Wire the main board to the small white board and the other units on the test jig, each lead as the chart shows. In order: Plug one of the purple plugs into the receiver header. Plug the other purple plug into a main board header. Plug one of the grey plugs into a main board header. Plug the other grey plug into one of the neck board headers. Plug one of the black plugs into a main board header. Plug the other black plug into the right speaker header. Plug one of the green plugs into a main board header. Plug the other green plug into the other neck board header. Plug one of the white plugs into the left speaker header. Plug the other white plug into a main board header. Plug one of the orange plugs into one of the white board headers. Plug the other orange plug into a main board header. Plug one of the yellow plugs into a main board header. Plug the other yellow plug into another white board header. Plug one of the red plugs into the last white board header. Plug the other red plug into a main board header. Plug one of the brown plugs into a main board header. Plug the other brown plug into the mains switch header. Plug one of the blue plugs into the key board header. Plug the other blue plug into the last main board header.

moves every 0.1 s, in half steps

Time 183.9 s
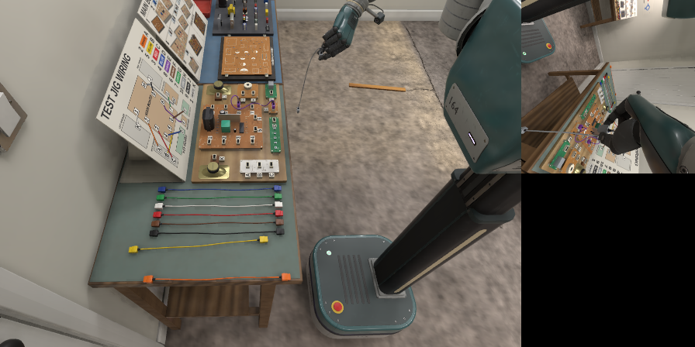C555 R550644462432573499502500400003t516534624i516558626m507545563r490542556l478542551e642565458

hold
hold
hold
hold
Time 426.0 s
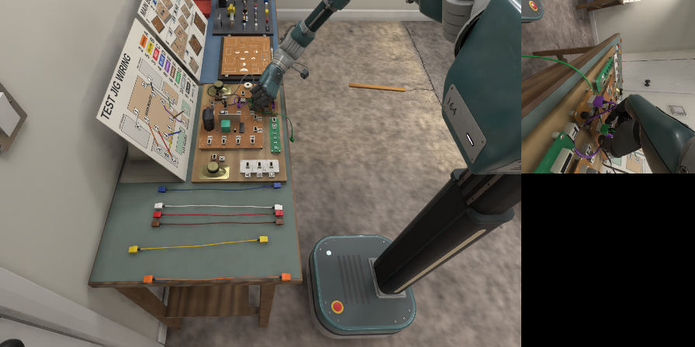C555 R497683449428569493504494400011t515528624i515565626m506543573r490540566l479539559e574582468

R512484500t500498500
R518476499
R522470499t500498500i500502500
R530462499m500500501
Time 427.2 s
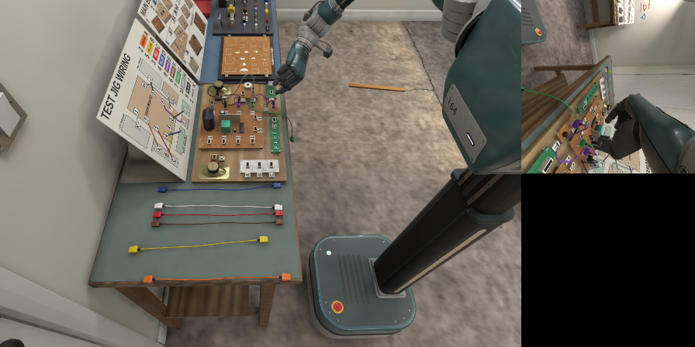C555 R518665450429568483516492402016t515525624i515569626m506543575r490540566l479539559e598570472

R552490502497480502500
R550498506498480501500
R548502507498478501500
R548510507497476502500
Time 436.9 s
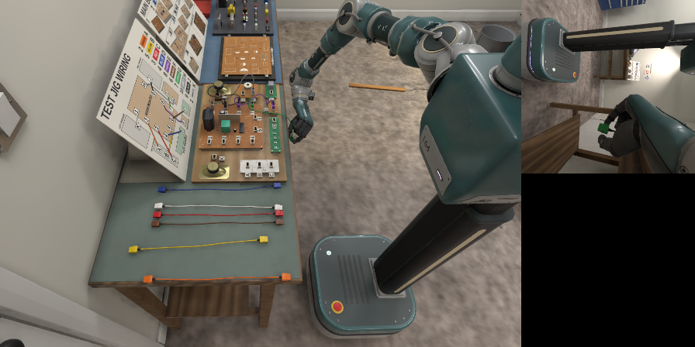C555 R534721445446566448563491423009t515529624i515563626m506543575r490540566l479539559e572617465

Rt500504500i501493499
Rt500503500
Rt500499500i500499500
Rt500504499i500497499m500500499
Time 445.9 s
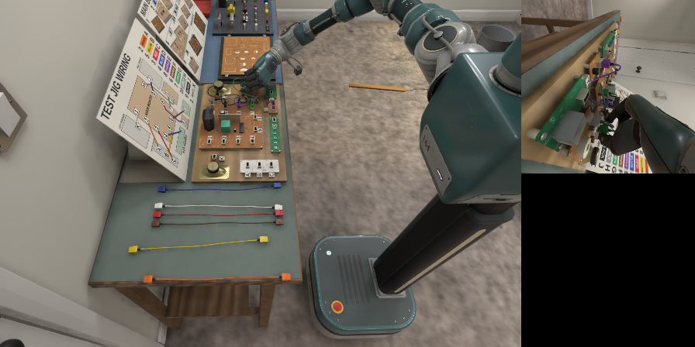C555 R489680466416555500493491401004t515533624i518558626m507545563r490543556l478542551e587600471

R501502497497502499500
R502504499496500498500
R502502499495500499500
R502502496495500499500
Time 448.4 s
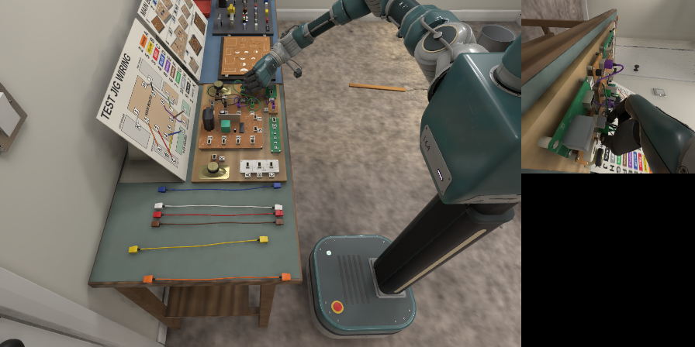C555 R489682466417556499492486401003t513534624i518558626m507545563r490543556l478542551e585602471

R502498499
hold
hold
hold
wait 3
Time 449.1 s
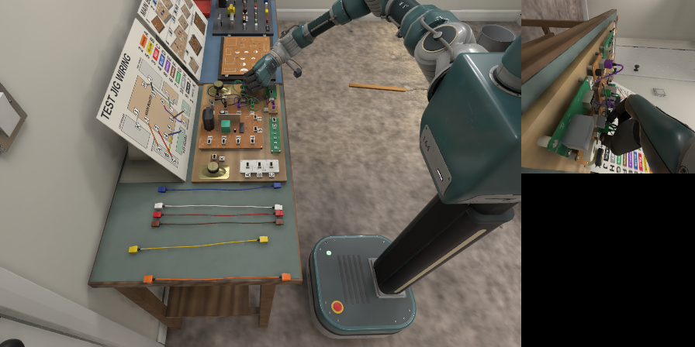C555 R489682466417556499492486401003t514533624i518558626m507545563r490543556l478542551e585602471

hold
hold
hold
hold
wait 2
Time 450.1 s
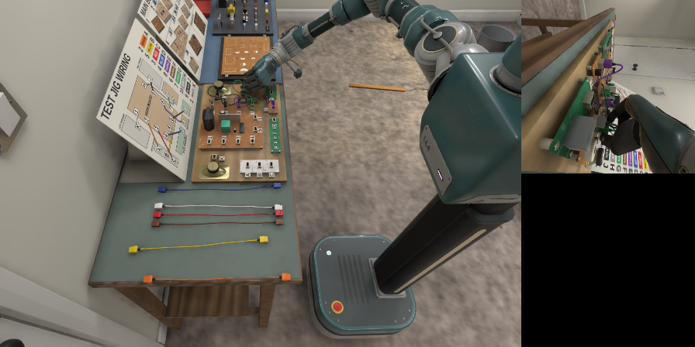C555 R489682466417556498492484402003t514534624i518558626m507545563r490543556l478542551e585602471

R503504498497500499500
R503504498496502500500
hold
R503506498498500501500
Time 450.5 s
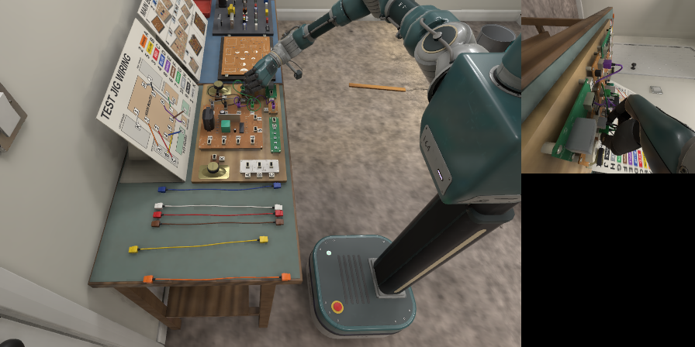C555 R489682466417556498491482402003t513534624i518558626m507545563r490543556l478542551e585603471

R503508498
R503508498499500498500
R503508498499502498500
R503508498
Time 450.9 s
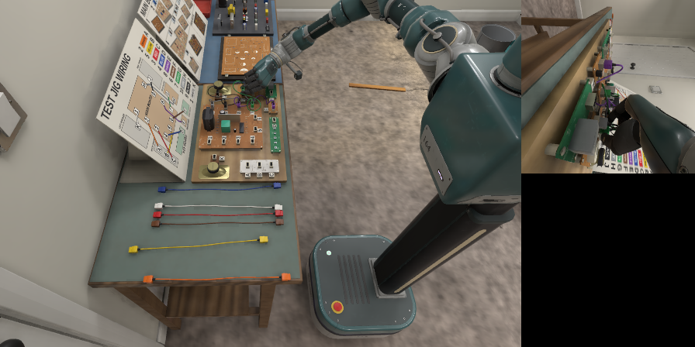C555 R489683466417555497491481402002t511534623i518559626m507545563r490543556l478542551e585603470

R503510498497500499500
hold
R504510500t506516495i502482493
R504510500
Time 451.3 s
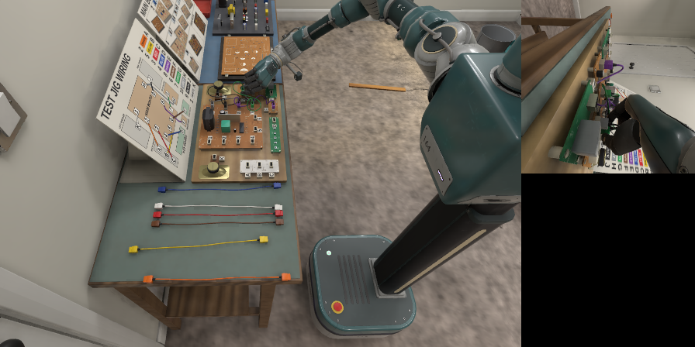C555 R489683466417555496491479403002t510535623i518559626m506545563r490543556l478542551e584604470

R504512500499502498500
hold
hold
hold
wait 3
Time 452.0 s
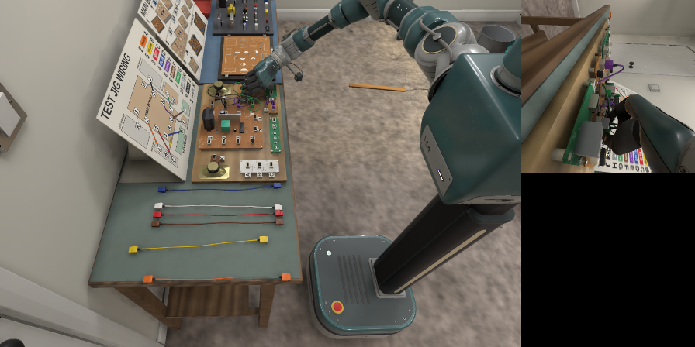C555 R489684466417555497490479403001t509536623i519559626m506545563r490543556l478542551e584604470

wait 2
R504510500499500498500
R503510501497500499500
R503510501497502499500
R504510502497502499500
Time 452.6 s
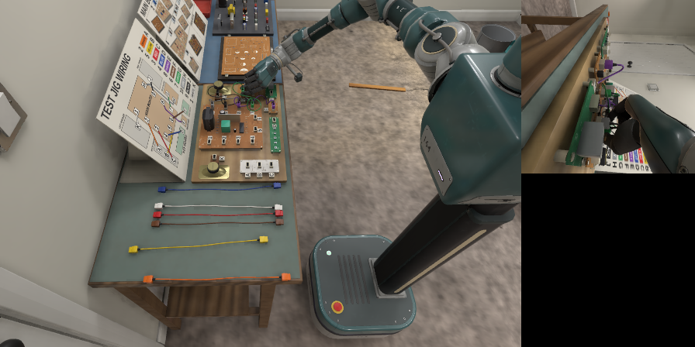C555 R489684466416555496489476403000t509537623i519559626m506545563r490543556l478542551e584605470

hold
R504510502497502499500
R504510502496502498500
hold
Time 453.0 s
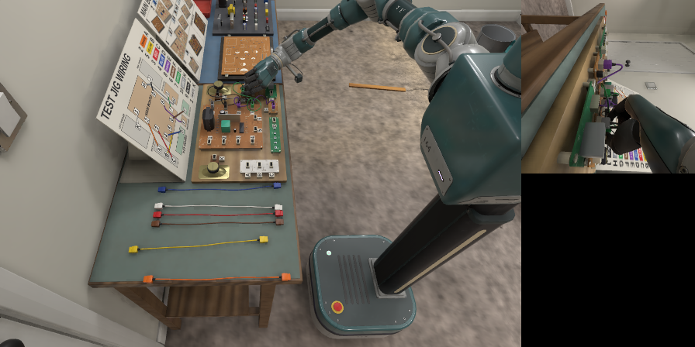C555 R489684467417555495489474404000t509538622i519560626m506545563r490543556l478542551e583605470

R503510501497502499500
R504512502
hold
R503510501
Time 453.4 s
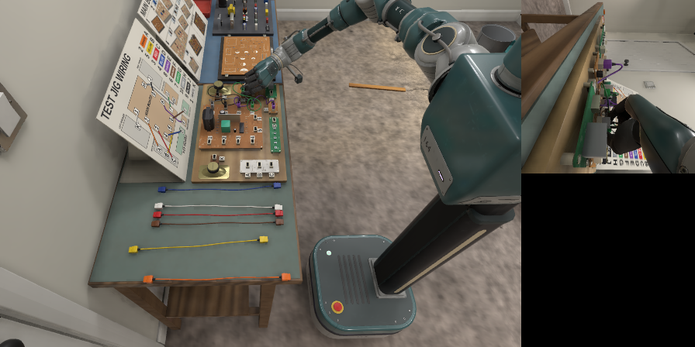C555 R489684467416554494488472405000t509538622i519560626m506545563r490543556l478542551e583606470

hold
hold
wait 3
R503508501503500498500
R503506501
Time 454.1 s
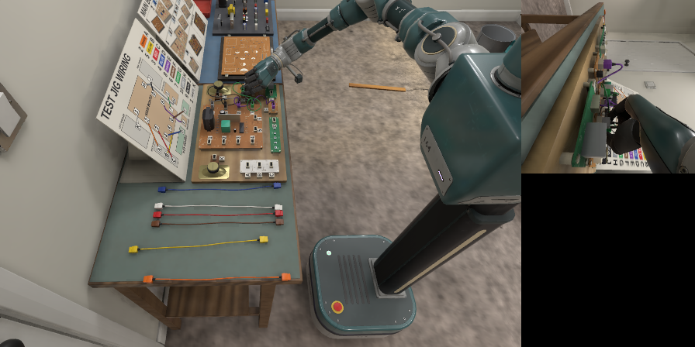C555 R489684467416555495488473404000t509538622i519560626m506545563r490543556l478542551e583606470

R502506499503498498500
R502504499506498499500
hold
R502502499504500500500
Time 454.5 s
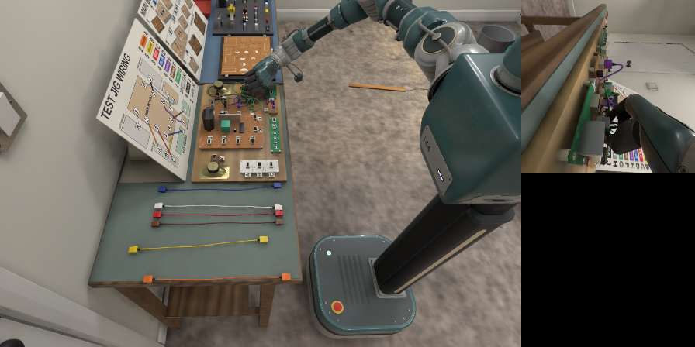C555 R489684467417555495489475404000t509538622i519560626m506545563r490543556l478542551e583605470

R502500499504500500500
R502500499504498500500
hold
R502502499502500499500
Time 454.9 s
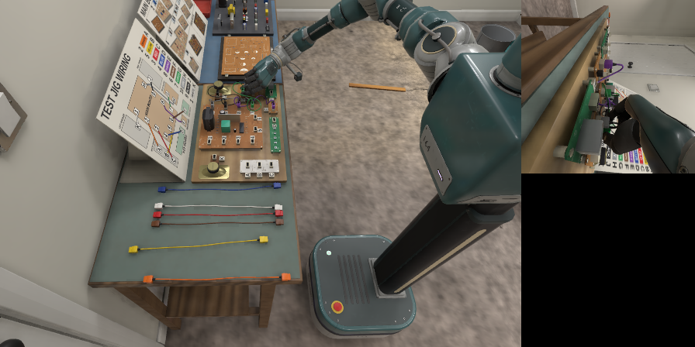C555 R489684467417555496490477403000t510537623i519560626m506545563r490543556l478542551e584605470

hold
hold
hold
R502498499
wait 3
R502498499
hold
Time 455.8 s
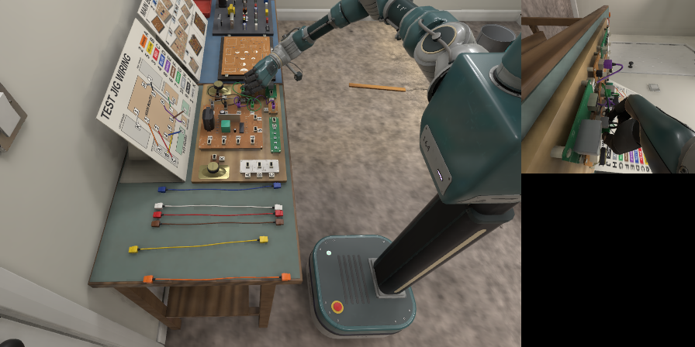C555 R489683467417556496490478403000t511537623i520560626m506545563r490543556l478542551e584604470

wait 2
Rt506513496
Rt505508498i499485495m500499503r500499502l500499501
Rt505499500i498495497m500500506r500499504l501498505
Rt505494501i498503499m500498508r500498508l501497506
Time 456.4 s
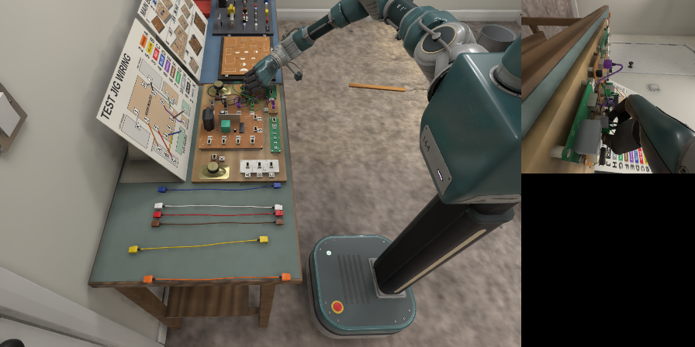C555 R489683467417556496490478403002t511535624i518560626m506544566r490542558l478541553e584604470

Rt504495501i498505500m500499508l501499506
Rt503496501i498504500r500500504
R502498496i498502500r500500502l500500502
Rm500501501r500500502
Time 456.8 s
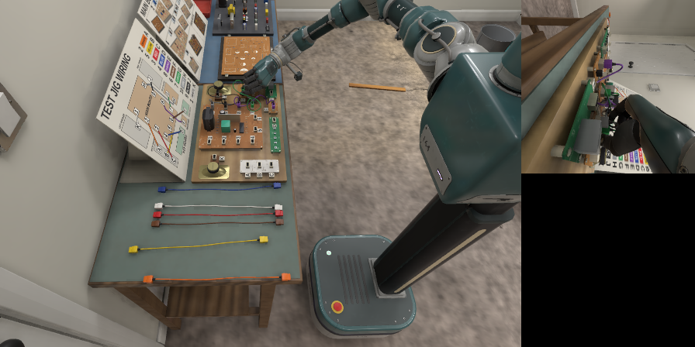C555 R489683467417556496490478403009t515530624i515565625m507543574r490541565l479539559e584604470

Rt501498500i500499500l500500501
Ri500499500
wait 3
R503496498t501497501
R503492498
R502490496
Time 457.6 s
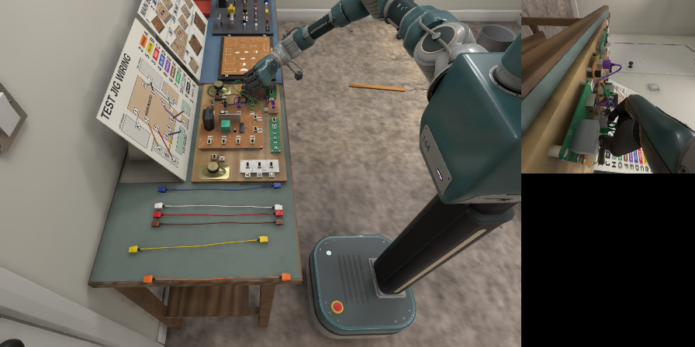C555 R489683467417556496490478403011t516528625i515564625m507544574r490541566l479539560e585604470

R500490496503500501500t501500500
R500488496504500502500t500502500
R501488497506500503500
R503490498507500505500t499505500i500496500
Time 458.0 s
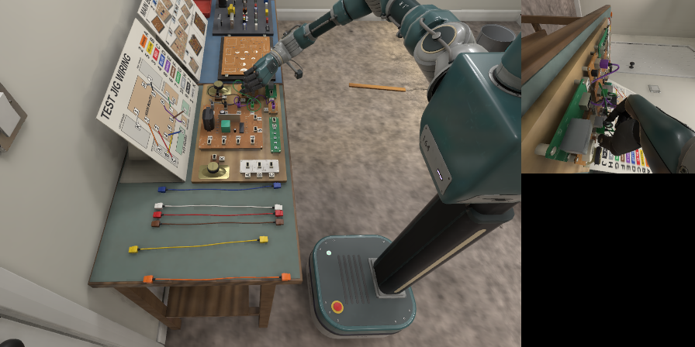C555 R489681466416554498490481402009t516530625i515564625m507544574r490541566l479539560e586602471

R503490498507500505500t499507499i500495500
R503492498508500502500i500495500
R502494496505500501500t500504499i500497499
Rt501507498i501493498m500500498r500500498l500500498
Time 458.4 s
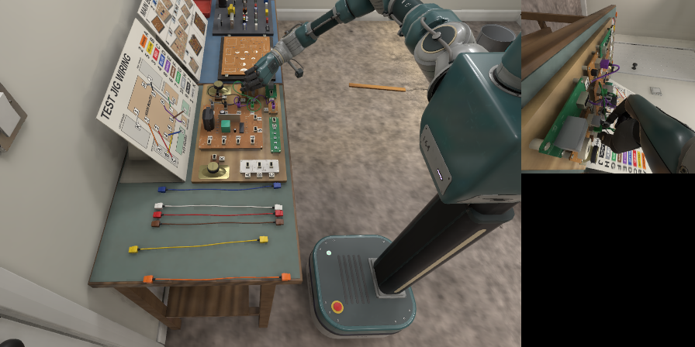C555 R489680467415553501490486402000t515535624i516558625m507544574r490541566l479539559e588600471

Rt501508498i501493498m500500497r500500497
Rt501508498i501494498m500500497l501500497
Rt501505499m500500497r500500497
Rm500500497r500500497l501500498
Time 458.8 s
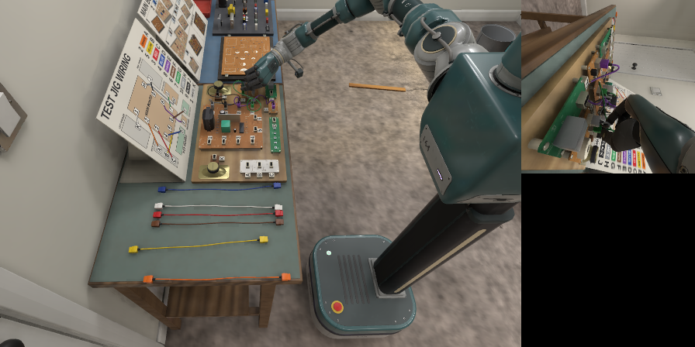C555 R489679467415553501490486402000t515540623i516554624m507544570r490541562l480539556e588600471

Rt501500500i500499500m500500497l500500498
Rm500500497r500501498
Ri500499500l499501499
hold
Rt501501500m500500501r499500500
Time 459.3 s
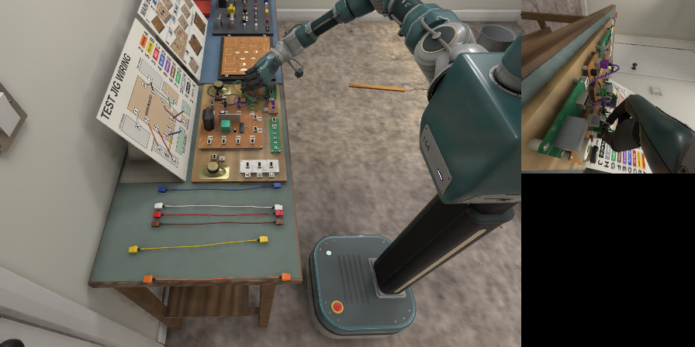C555 R489679466415553501490486402000t515539623i516555625m507544567r490542560l478540554e588600471

R502500499498500501500
R502502499
hold
R502504496t501501500r500500501
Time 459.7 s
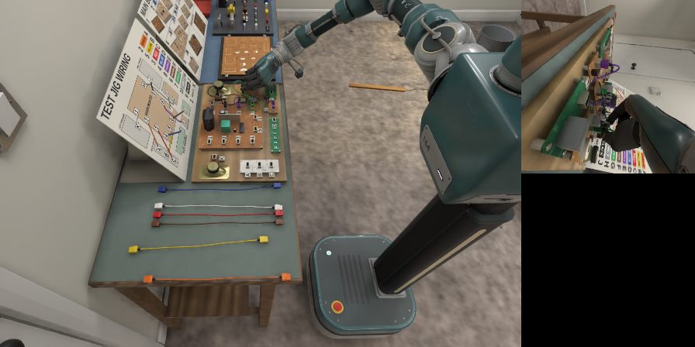C555 R489680467415552500490485402000t514540623i516555625m507544568r490541560l478540554e587601471

R502504496497500499500
R503506498t502502499i501498499
Ri500497499m500500499r500500499
R502508496t502502500
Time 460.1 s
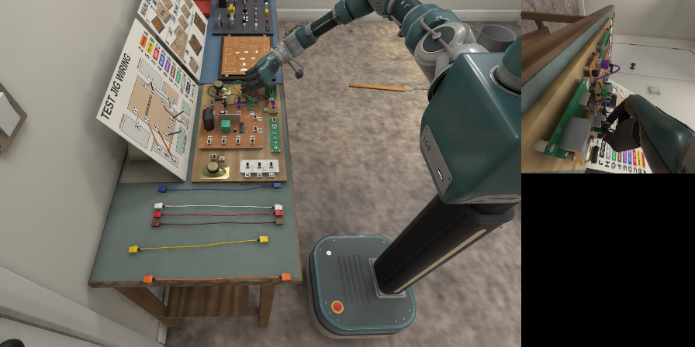C555 R489680467415552500490483402000t513540623i516555624m507544568r490541560l478540554e587601471

R502508496497500499500t503504499i501495498m500500498r500501498l501501499
R501508497t503505499i501494498m500500497r500501498l500501498
R501508497r500501498
R502510496499500498500m500501498r500501498l500500498
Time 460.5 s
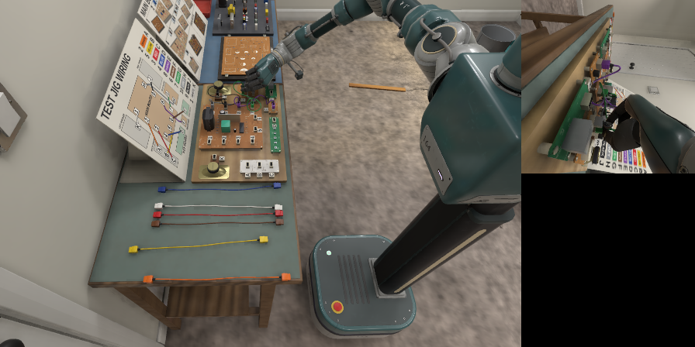C555 R489681466415552499490482402000t512541623i516554624m507544565r490542558l478541553e586602471

Rm500501498r500501498
R503510498499500498500t504503500i501496499
Rt504502500m500499500
Rt504501500i501497499m500499501r500499501l501500501
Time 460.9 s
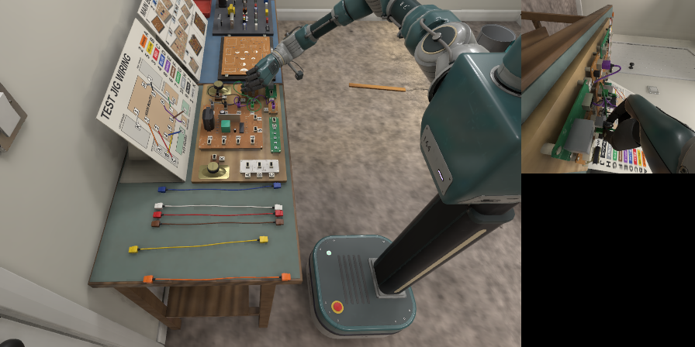C555 R489681467415552498490481402000t512542623i516555625m507545563r490543556l478541551e586602471

Ri500497499m500499503r500499502l501500502
Rt503499501i500498500m500500503r500499503l501499503
Ri500499500m500500504r500499503l500499503
Rt504499501r500499503l500499503
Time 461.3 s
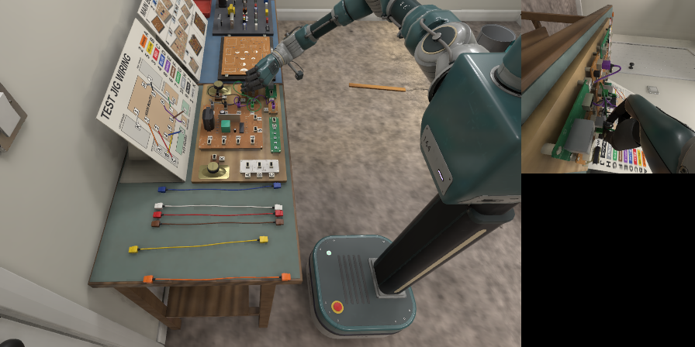C555 R489681467415552498490481402000t511541623i516555625m507544567r490542560l479540554e586602471

Rm499499503r500499503
Rm499499503l500500502
Rr500500502
Ri500499500m500500502
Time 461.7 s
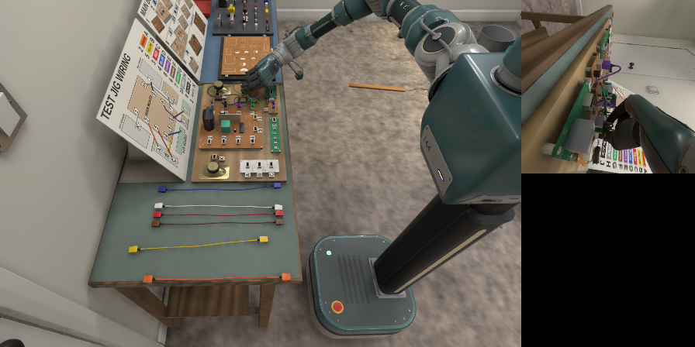C555 R489681467415552498490481402000t511541623i516556625m506543571r490541563l478540557e586602471

R502506496t504498501r500500501l500499501
R501500495506500499500t504497501i500501500m500500501r500500501
R501494495509500499500t504495501i500502500m500500502r500500502l500500502
R503490498t503490501i499507500m500500502
